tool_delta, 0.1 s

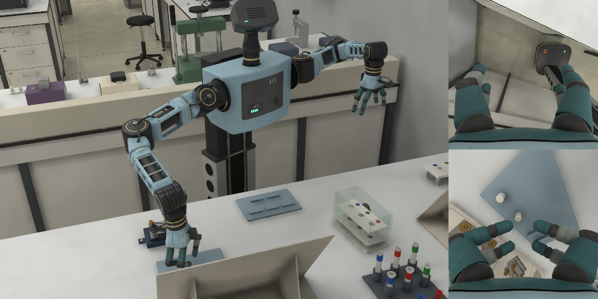R -142 931 1042, 13 99 -3, 33 -1 94, 25, tips 19 -21 109, 19 21 109, -19 21 109, -19 -21 109. L 535 777 1732, 0 100 0, -81 0 -59, 112, tips 19 66 131, 19 -66 131, -19 -66 131, -19 66 131. Base. Camera 988, -2 48 88, 100 4 0

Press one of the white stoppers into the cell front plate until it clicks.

R488490518501499495499t500501500i500499500m500500500r500500500 L500500500 B500500500
